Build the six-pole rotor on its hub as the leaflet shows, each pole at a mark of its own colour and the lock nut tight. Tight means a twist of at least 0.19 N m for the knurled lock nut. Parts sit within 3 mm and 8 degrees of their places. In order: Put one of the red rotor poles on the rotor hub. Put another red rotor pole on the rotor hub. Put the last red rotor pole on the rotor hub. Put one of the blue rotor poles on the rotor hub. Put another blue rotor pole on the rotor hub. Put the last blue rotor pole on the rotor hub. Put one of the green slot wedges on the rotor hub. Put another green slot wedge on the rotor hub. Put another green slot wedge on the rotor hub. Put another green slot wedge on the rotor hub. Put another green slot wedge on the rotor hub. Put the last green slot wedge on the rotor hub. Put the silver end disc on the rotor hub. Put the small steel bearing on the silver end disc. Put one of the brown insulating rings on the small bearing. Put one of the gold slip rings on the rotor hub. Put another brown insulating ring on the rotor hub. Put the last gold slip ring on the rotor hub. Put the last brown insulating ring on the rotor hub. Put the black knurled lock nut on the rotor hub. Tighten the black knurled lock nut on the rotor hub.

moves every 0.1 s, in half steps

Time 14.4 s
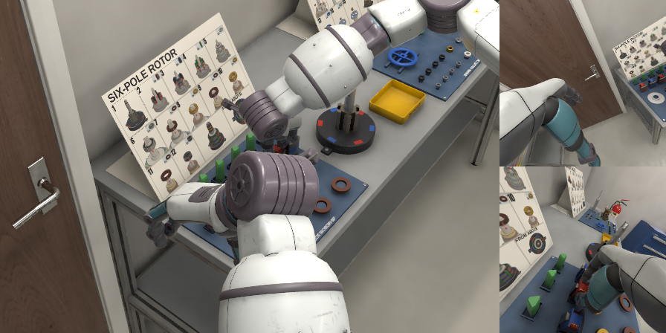C545 R517793554491599508564500577009t521537652i525578654m509554585e600689558 L484700406500600500586500449119t521514652i530370654m506370654e522703293

Rm500500496
hold
Ri502479493m500500496
hold
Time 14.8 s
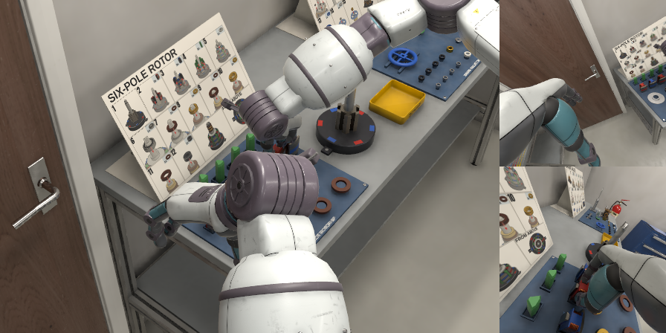C545 R517793554491599508564500577009t521537652i524578654m509554580e600689558 L484700406500600500586500449119t521514652i530370654m506370654e522703293

hold
R500500498t504522493m500502499
hold
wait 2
R500492500
